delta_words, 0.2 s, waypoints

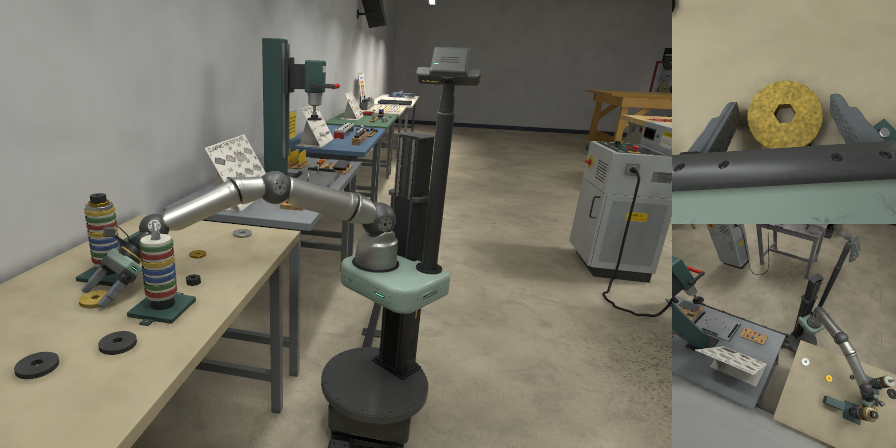R -594 583 1064, -52 63 -57, -74 0 67, 92. Base. Camera 601, 1 33 94, 100 -3 0

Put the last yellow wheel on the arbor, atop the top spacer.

R right 0 close 57
